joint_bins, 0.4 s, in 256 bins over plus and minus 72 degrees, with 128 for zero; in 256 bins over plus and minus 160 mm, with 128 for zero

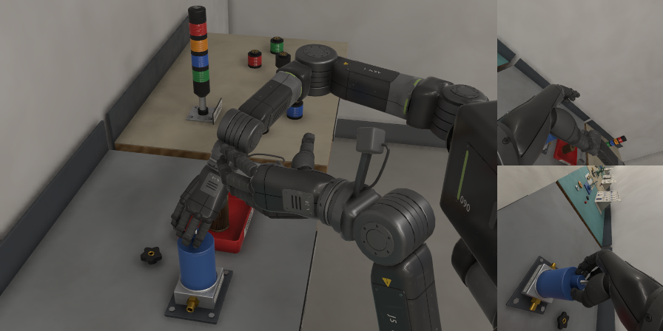R joints 95 46 -94 98 80 -49 -12, 562 -156 1010, 31 -16 -94, 48 88 1, 29, tips 15 26 124, 22 69 125, 4 71 125, -12 65 121, -28 67 109. L joints 64 24 -11 114 69 -75 96, 469 65 1342, 1 -100 -6, -100 -1 8, 96, tips 15 12 123, 21 -106 124, 4 -106 125, -13 -107 122, -28 -104 102. Torso joints 310. Camera 600 728 1775, -13 -81 -57, -99 16 -1

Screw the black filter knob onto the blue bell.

128 128 128 128 128 128 128 121 128 122 128 128 133 128 128 133 128 128 136 128 128 136 128 128 128 128 128 128 128 128 255 128 128 128 128 128 128 128 128 128 128 128 128 128 128 128 128
